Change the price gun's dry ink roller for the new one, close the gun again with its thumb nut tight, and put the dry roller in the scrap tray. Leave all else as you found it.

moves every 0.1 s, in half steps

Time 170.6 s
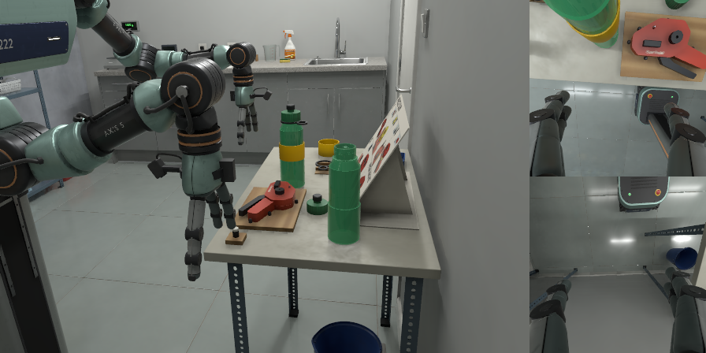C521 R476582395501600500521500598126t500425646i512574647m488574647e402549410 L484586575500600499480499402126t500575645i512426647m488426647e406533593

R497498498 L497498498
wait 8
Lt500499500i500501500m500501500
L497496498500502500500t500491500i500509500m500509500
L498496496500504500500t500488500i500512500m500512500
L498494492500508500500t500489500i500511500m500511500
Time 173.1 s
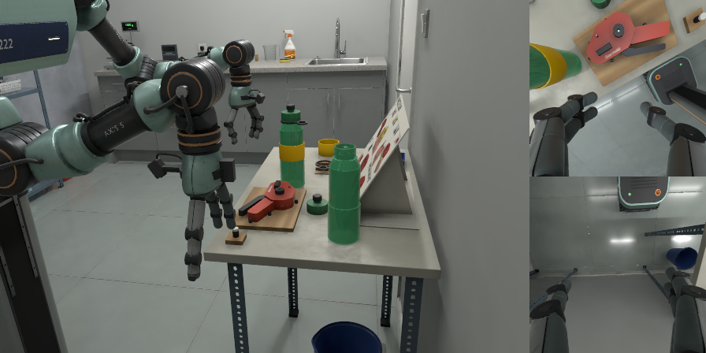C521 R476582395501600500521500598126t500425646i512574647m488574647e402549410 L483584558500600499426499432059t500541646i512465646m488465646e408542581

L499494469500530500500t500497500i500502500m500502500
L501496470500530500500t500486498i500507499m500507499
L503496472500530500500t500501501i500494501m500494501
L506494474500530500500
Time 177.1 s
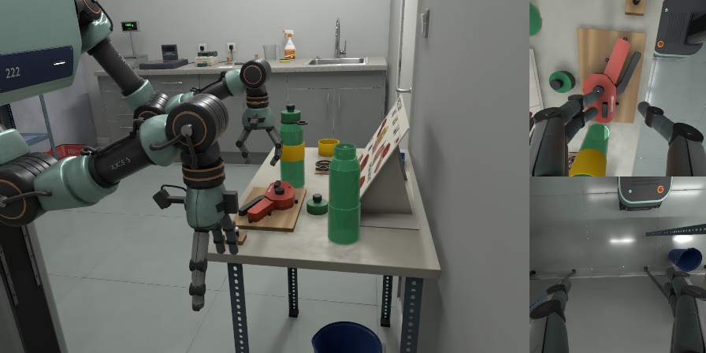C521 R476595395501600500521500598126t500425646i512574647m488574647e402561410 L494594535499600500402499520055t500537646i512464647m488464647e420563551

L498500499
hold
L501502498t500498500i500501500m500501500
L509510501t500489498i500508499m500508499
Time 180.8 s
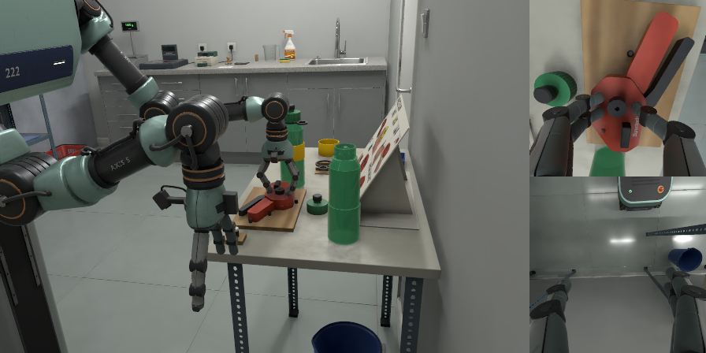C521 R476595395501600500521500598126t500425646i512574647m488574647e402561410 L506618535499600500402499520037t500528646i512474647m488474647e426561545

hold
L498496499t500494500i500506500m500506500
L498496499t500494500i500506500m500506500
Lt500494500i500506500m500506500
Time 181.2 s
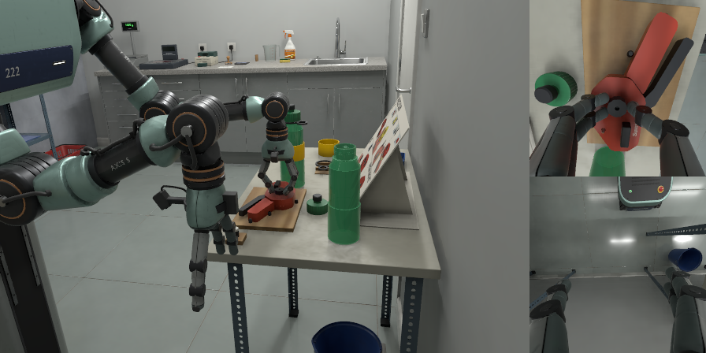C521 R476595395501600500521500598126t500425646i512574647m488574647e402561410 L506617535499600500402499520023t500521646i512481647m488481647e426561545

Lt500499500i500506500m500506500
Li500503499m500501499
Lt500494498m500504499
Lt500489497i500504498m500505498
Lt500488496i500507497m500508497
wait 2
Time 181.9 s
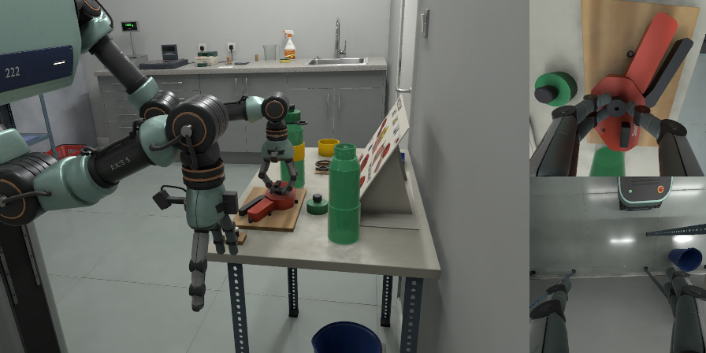C521 R476595395501600500521500598126t500425646i512574647m488574647e402561410 L506617535499600500402499520019t500519646i512484646m488483647e426561545

hold
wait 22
L498496499500494500500
L498496499500480500500
L498496499501472498500
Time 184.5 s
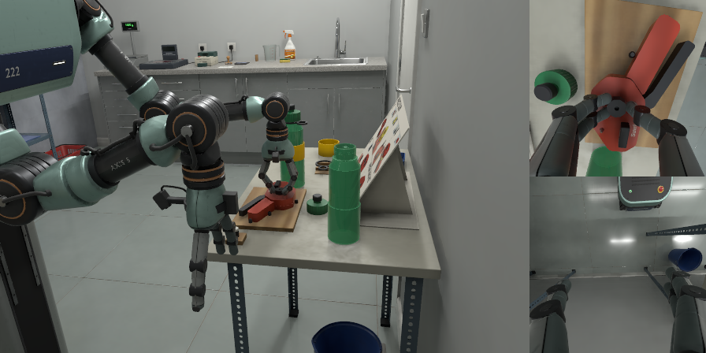C521 R476595395501600500521500598126t500425646i512574647m488574647e402561410 L506617535499600500401499513019t500519646i512484646m488483647e426561545

L497496501501470498500
L497496501500470500500t500492497i500504499m500506498
L497498501498470499500
L498498499498470499500
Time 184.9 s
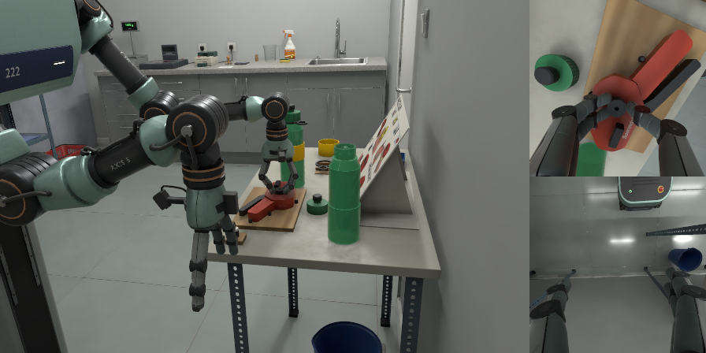C521 R476595395501600500521500598126t500425646i512574647m488574647e402561410 L506617535500600499400499491019t500519646i512483647m488482647e426561545

L498496499500468500500
L498496499500470500500
L497496501500470500500
L497496501500470500500
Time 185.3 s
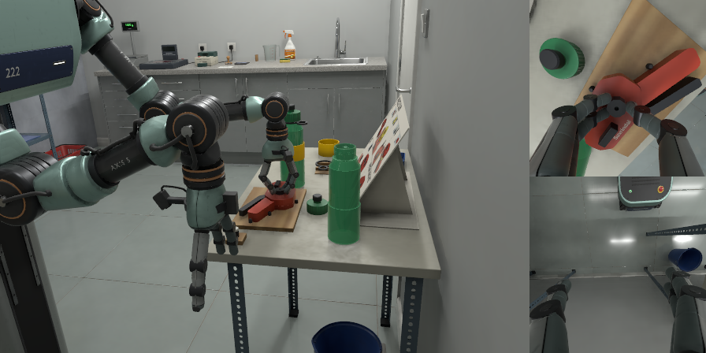C521 R476595395501600500521500598126t500425646i512574647m488574647e402561410 L506617535500600499405499467019t500519646i512483647m488482647e426561545

L497498501500470500500
L498496499500470500500
L498496499500470500500
L498498499500470500500
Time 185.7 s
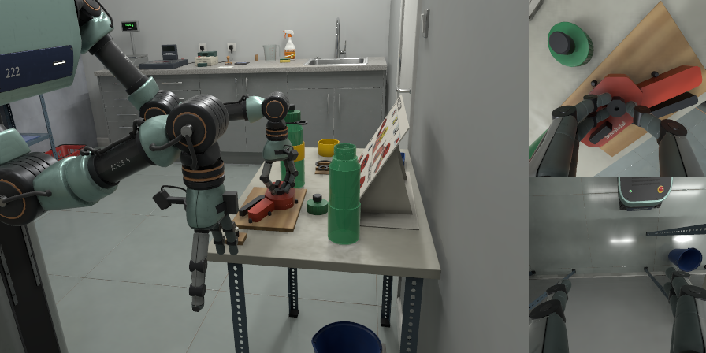C521 R476595395501600500521500598126t500425646i512574647m488574647e402561410 L507617535500600499415499447019t500519646i512483647m488482647e426561545

L497496501500470500500
L497496501500470500500
L497498501500470500500
L497496501500476500500
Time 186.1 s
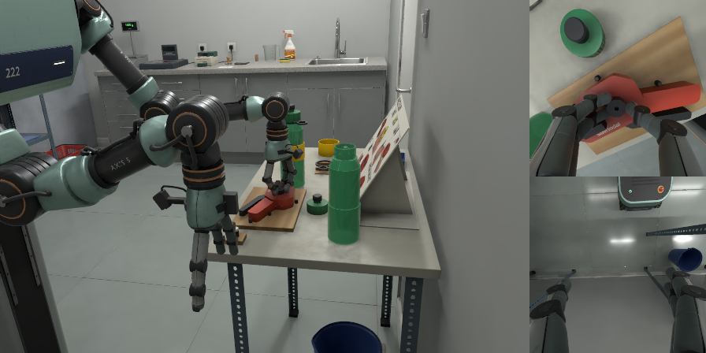C521 R476595395501600500521500598126t500425646i512574647m488574647e402561410 L507617536500600499430499429019t500519646i512483647m488482647e426561545

hold
hold
hold
L498498499501484498500
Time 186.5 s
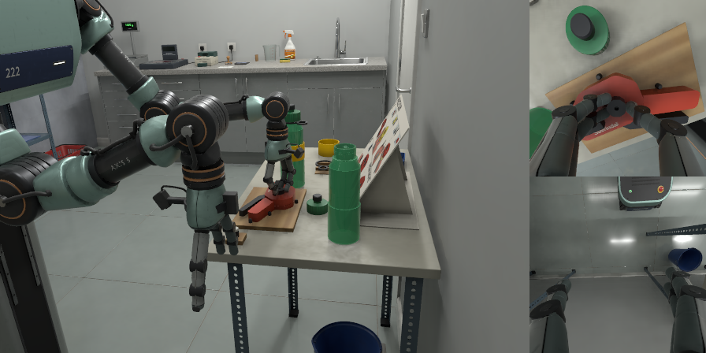C521 R476595395501600500521500598126t500425646i512574647m488574647e402561410 L507617536500600499434499425019t500519646i512483647m488482647e426561545

L497498501501456498500
L497496501500438500500
L497496501500432500500
L497498501500430500500
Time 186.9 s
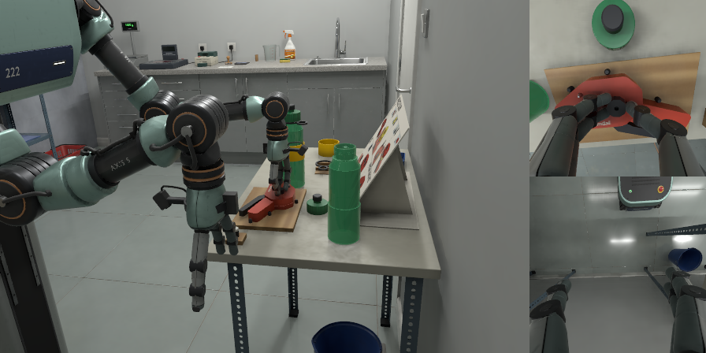C521 R476595395501600500521500598126t500425646i512574647m488574647e402561410 L507617536501600499469500405019t500519646i512483647m488482647e426561545

L496498500500432500500
L496498500500432500500
L497498501500430500500i500506498m500507498
L497496501500432500500
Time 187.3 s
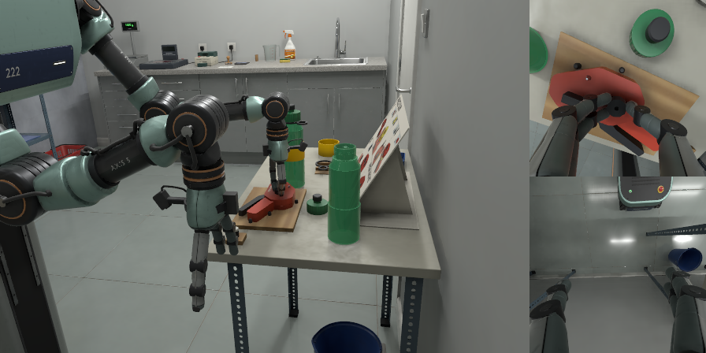C521 R476595395501600500521500598126t500425646i512574647m488574647e402561410 L507617537501600500521500402019t500519646i512483647m488482647e426561545

L497496501500432500500
L497496501500432500500t500493498m500506498
L498496499500430500500i500505498
L498498499500446500500
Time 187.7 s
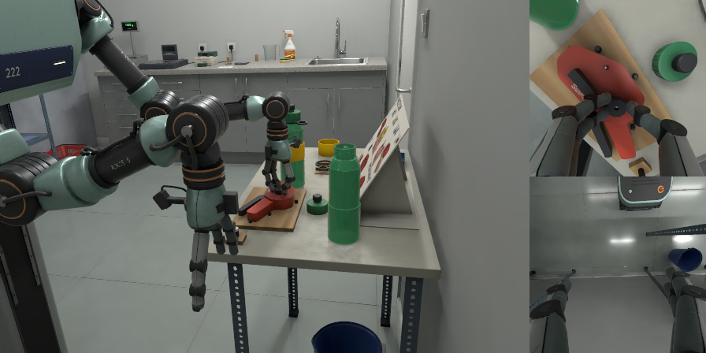C521 R476595395501600500521500598126t500425646i512574647m488574647e402561410 L507617537501600500567500426019t500519646i512483647m488482647e427561545

L498496499498474499500
hold
L498496499501500498500
hold
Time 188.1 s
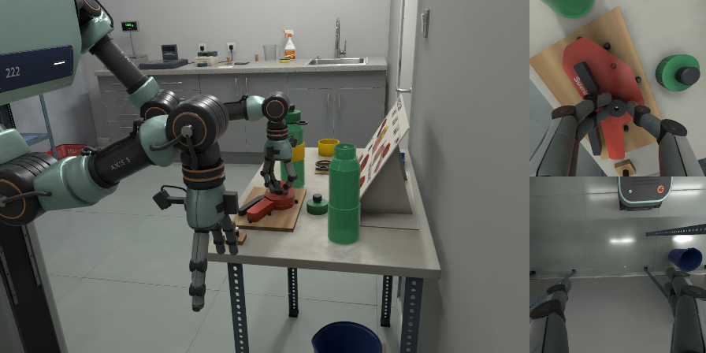C521 R476595395501600500521500598126t500425646i512574647m488574647e402561410 L507617537501600500575499434019t500519646i512483646m488482647e426561545

hold
hold
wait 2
L497494501
hold
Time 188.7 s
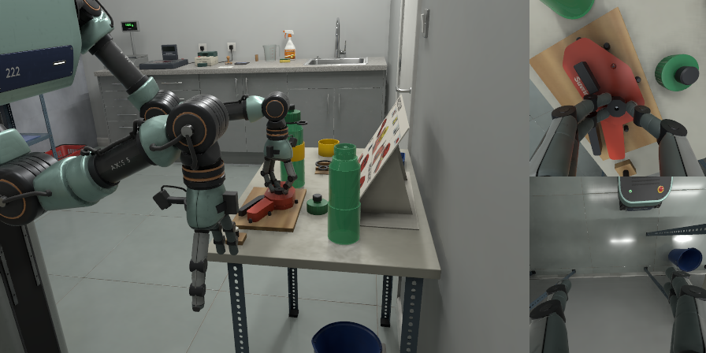C521 R476595395501600500521500598126t500425646i512574647m488574647e402561410 L507617537501600500575499434019t500519646i512483646m488482647e426561545

L496494500
Lt500491497i500506498m500507498
L498494499t500490497i500507498m500508498
L498494499m500508497
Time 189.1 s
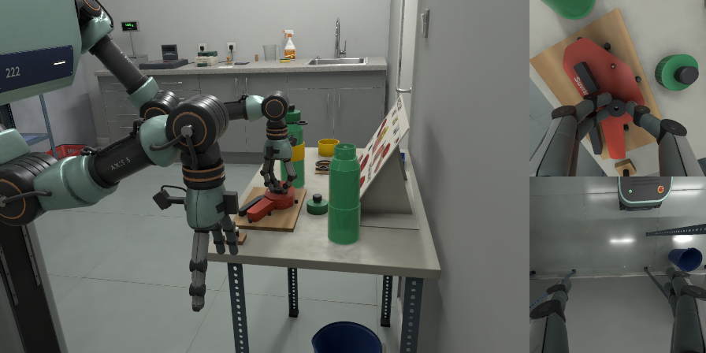C521 R476595395501600500521500598126t500425646i512574647m488574647e402561410 L506617537501600500575499434019t500519646i512483647m488482647e426561545

L498494499m500509497
L497494501i500508497
L497492501
hold
hold
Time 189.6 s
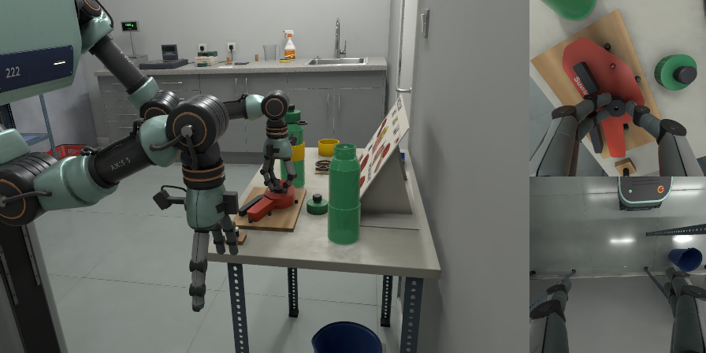C521 R476595395501600500521500598126t500425646i512574647m488574647e402561410 L506616537501600500575499434019t500519646i512483647m488482647e426561545

L498496499
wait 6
L498498499
L498500499
L497500501
L496500500
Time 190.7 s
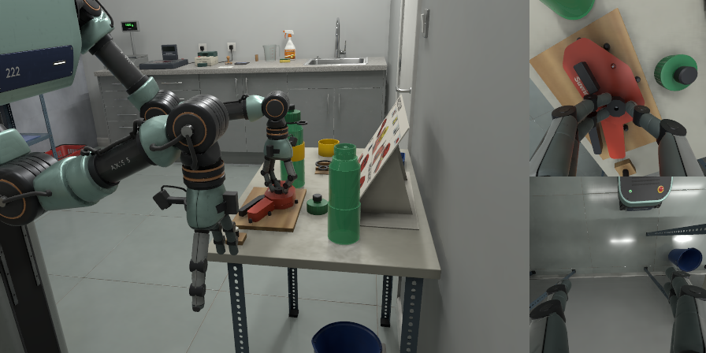C521 R476595395501600500521500598126t500425646i512574647m488574647e402561410 L507617537502600500575499434019t500519646i512483647m488482647e426561545

L496500500
hold
Lt500493497i500505498m500506498
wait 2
Lt500496499i500502499m500503499
Lt500500501i500500501m500500501
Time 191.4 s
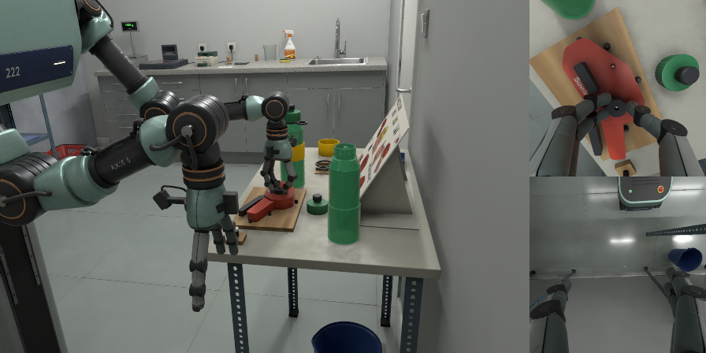C521 R476595395501600500521500598126t500425646i512574647m488574647e402561410 L506617537501600500575499434020t500519646i512483646m488482647e426561545

Lt500501500i500499500m500498500
Lt500502500i500497500m500497500
Lt500503499i500497499m500496499
Lm500497500
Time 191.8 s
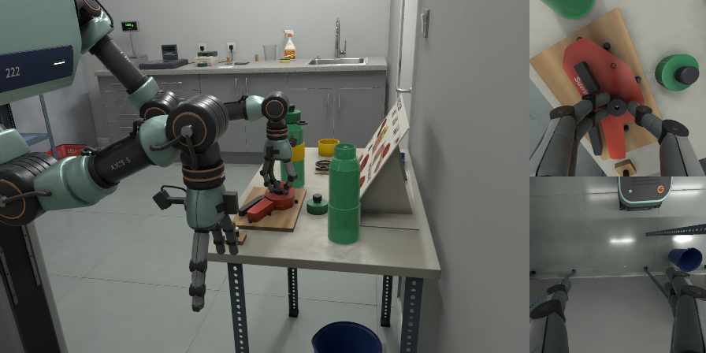C521 R476595395501600500521500598126t500425646i512574647m488574647e402561410 L506617537501600500575499434025t500522646i512481647m488479647e426561545

Li500498500
Lt500499500m500500499
Lt500499500m500501500
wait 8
L498498499500514500500
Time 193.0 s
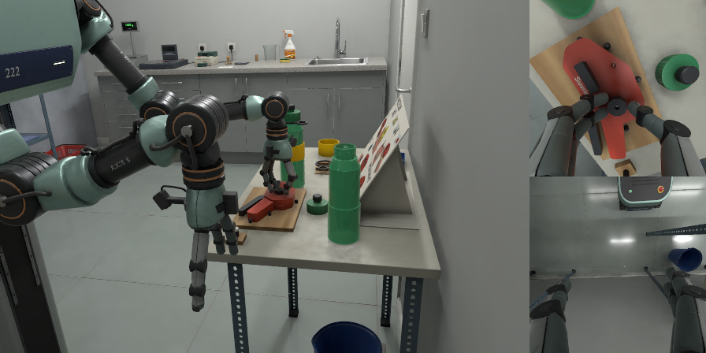C521 R476595395501600500521500598126t500425646i512574647m488574647e402561410 L506617537501600500575499434027t500523646i512479646m488479647e426561545

L497498501500538500500
L497498501500556500500
L497498501500560500500
L498498499500560500500
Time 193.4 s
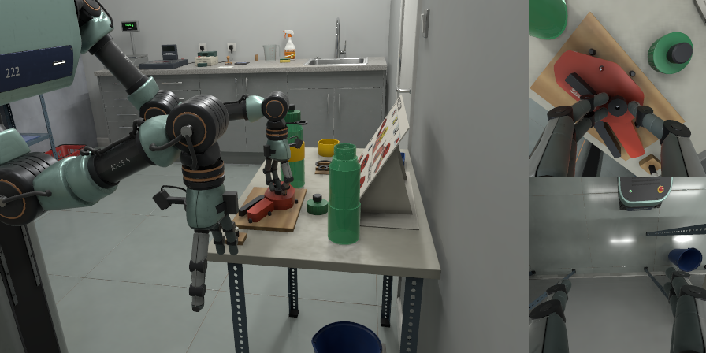C521 R476595395501600500521500598126t500425646i512574647m488574647e402561410 L507617537501600500546499411027t500523646i512479646m488479647e426561545

L498498499500560500500
L498498499500562500500
L497496501500560500500
L497496501500560500500
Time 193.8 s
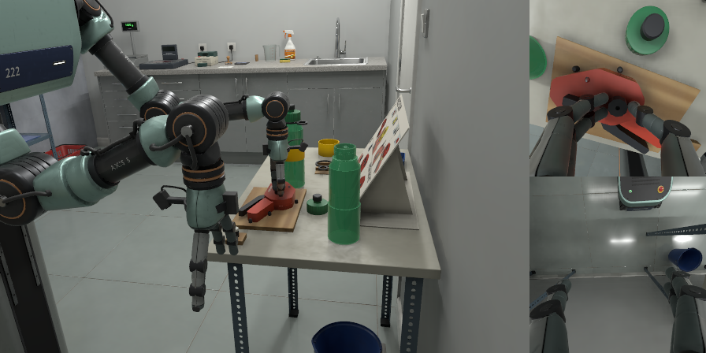C521 R476595395501600500521500598126t500425646i512574647m488574647e402561410 L507617537501600499502499400027t500523646i512479646m488479647e426561545

L497498501500560500500
L497498501500562500500
L497498501500562500500
L498498499500560500500
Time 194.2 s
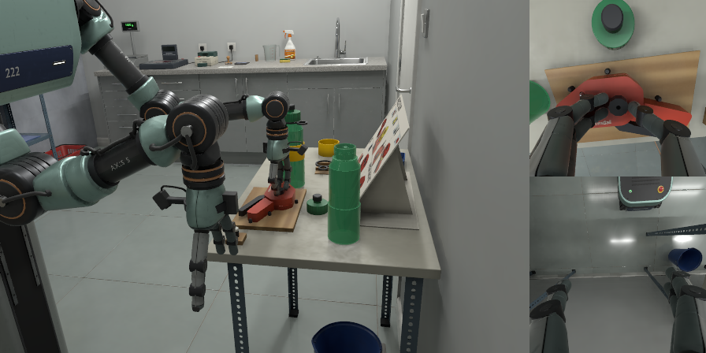C521 R476595395501600500521500598126t500425646i512574647m488574647e402561410 L507617536500600499457499410027t500523646i512479646m488479647e426561545

L498498499500562500500
L497498501498562499500
L497498501500560500500
L497498501500560500500t500499499
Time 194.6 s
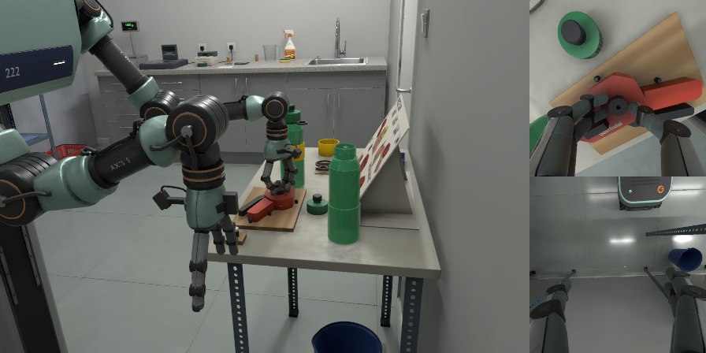C521 R476595395501600500521500598126t500425646i512574647m488574647e402561410 L507617536500600499421499439027t500523646i512479646m488479647e426561545

L498496499500560500500
L498498499500558500500
L498498499500562500500
L498498499500560500500
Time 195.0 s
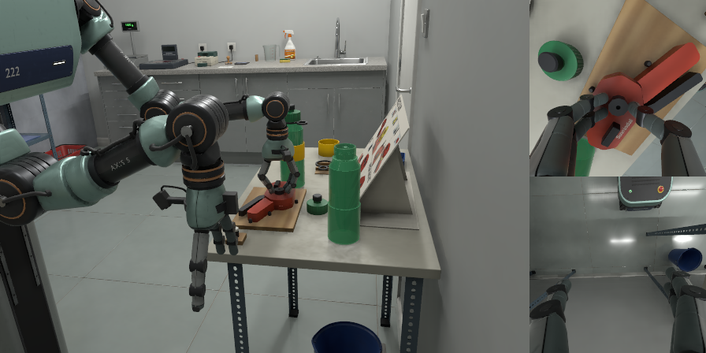C521 R476595395501600500521500598126t500425646i512574647m488574647e402561410 L506617535499600499402499482026t500523645i512479646m488479647e427561545

L497496501500560500500t500500501
L497496501500560500500
L497498501500562500500
L497498501500562500500
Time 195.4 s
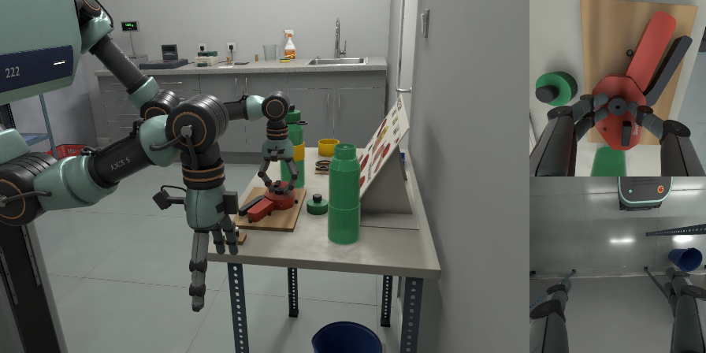C521 R476595395501600500521500598126t500425646i512574647m488574647e402561410 L506617535498600500404499527026t500523646i512479646m488479647e427561545

L498498499500562500500
L500498500500560500500
L500498500500546500500
L497498501t500499499
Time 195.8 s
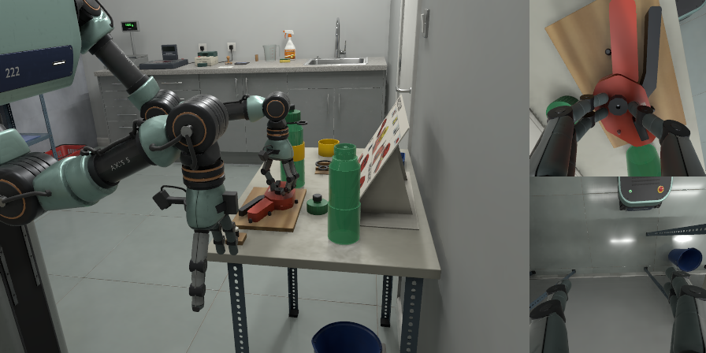C521 R476595395501600500521500598126t500425646i512574647m488574647e402561410 L506617535498600500424498565027t500523646i512479646m488479647e427561545

hold
hold
hold
L498496499
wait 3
Lt500501500i500505500m500506500
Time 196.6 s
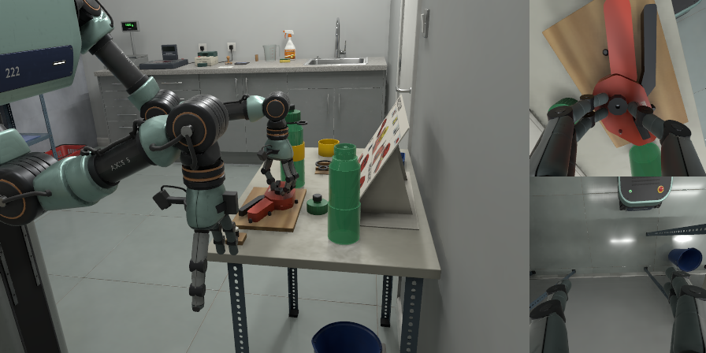C521 R476595395501600500521500598126t500425646i512574647m488574647e402561410 L505617535498600500425498566026t500522645i512479646m488479647e427561545

hold
Li500505500m500506499
Li500505500m500506499
Li500505500m500501500
Lt500497499i500502499m500502499
Lt500494498i500503498m500504498
Lt500492498i500505498m500506498
Lt500494498i500504498m500505498
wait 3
Lt500494499
Li500505499
hold
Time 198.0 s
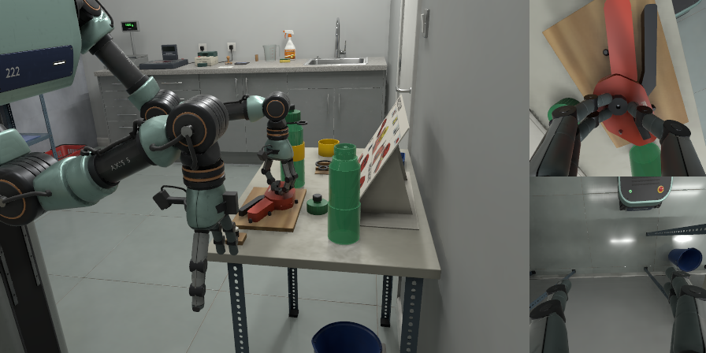C521 R476595395501600500521500598126t500425646i512574647m488574647e402561410 L506617535498600500425499566019t500521645i512484647m488485647e427561545

Lt500494498m500506498
hold
hold
hold
Lt500493498i500506498
hold
hold
Lm500507498
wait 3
L497498501500484500500
L497498501500452500500
L497498501501428498500
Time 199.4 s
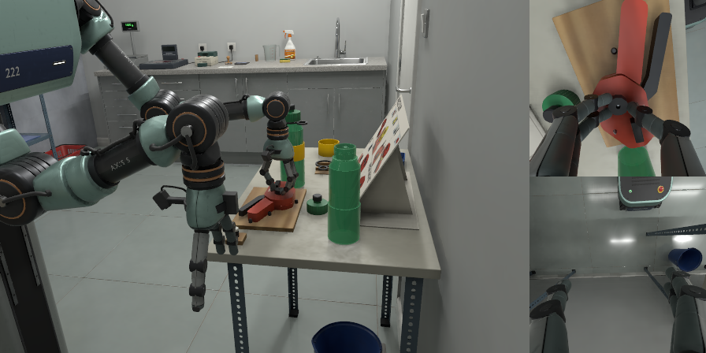C521 R476595395501600500521500598126t500425646i512574647m488574647e402561410 L506617535498600500411499546019t500521645i512484647m488485647e427561545

L496498500501422498500
L496498500498420499500
L497498501498422499500
L498498499500422500500
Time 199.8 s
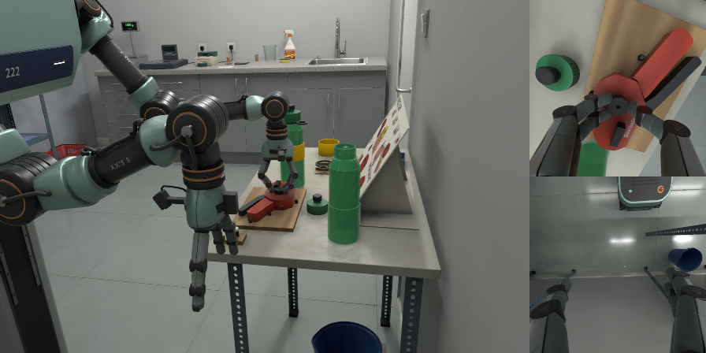C521 R476595395501600500521500598126t500425646i512574647m488574647e402561410 L506617536499600499401499488019t500521645i512484646m488485647e426561546

L498498499500422500500
L498498499500420500500
L498498499500422500500
L497498498500422500500
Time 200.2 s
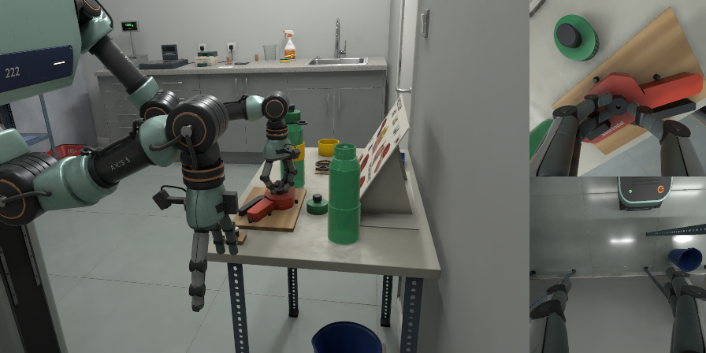C521 R476595395501600500521500598126t500425646i512574647m488574647e402561410 L507617536500600499425499434019t500521645i512485646m488485647e426561545

L497496498500420500500
L498498499500422500500
L498498499500424500500
L497496498501424498500
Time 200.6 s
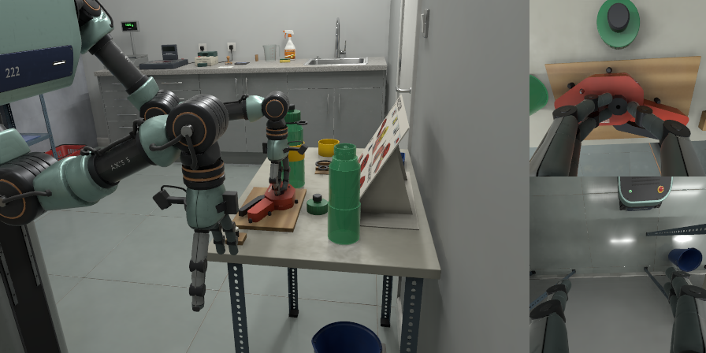C521 R476595395501600500521500598126t500425646i512574647m488574647e402561410 L507617536500600499475499403019t500521645i512484646m488485647e426561545

L497498498501422498500
L498498499498422499500
L498496499498422499500
L497498501500422500500
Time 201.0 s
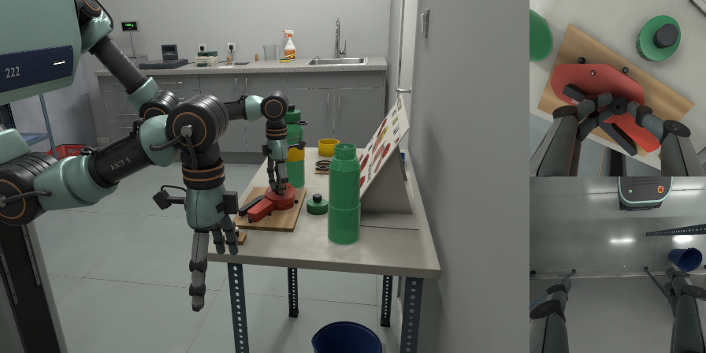C521 R476595395501600500521500598126t500425646i512574647m488574647e402561410 L506617537502600499534499406019t500521645i512485646m488485647e426561546

L498498499500422500500
L498496499500422500500
L498496499500440500500
L497498501500470500500
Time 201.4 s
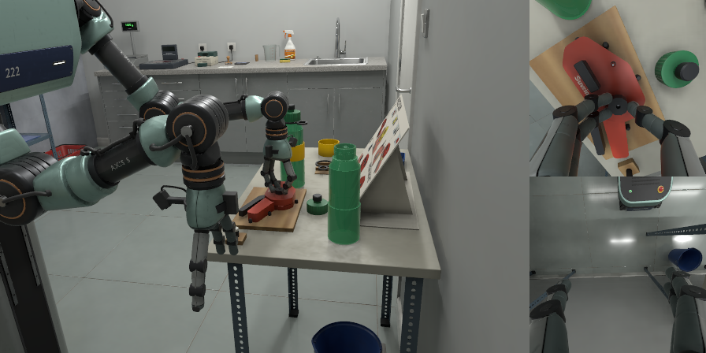C521 R476595395501600500521500598126t500425646i512574647m488574647e402561410 L506617537501600500574499433019t500521645i512485646m488485647e426561545

hold
hold
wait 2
L497496501
hold
